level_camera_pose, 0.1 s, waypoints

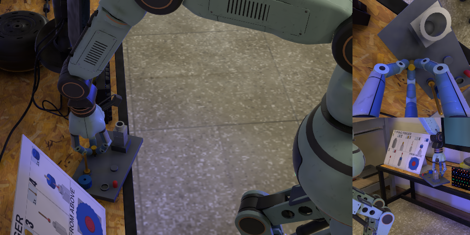R -194 1064 1051, 6 99 12, 14 11 -98, 11, tips 0 -13 147, 13 7 147, -11 6 147. Camera 1102, 1 67 74, 100 -2 0
R451766513506599512514511402011t500500500i500500500m500500500

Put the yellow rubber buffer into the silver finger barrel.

R451766513506599512514511402000t500507497i491495495m509495495
